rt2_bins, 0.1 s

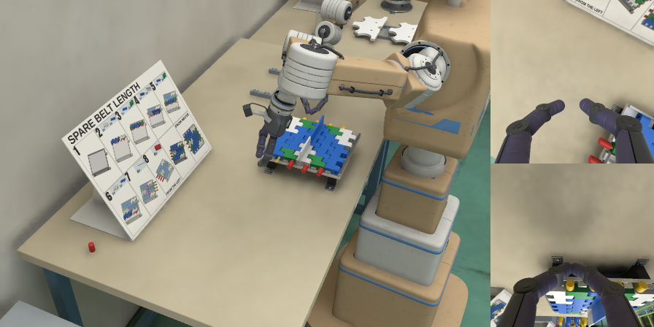R 362 18 923, -5 50 -86, -100 -9 0, 0, tips 0 -7 146, 0 4 147. L 336 396 995, 25 18 -95, 58 -81 0, 19, tips 0 18 146, 0 -17 146. Base. Camera -177 1371 1830, 39 -69 -61, -87 -50 0

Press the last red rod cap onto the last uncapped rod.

0 129 124 128 128 128 128 255 128 128 128 128 128 128 129 128 128 128 128 128 217 128 128 128 128 128 128 127 132 128
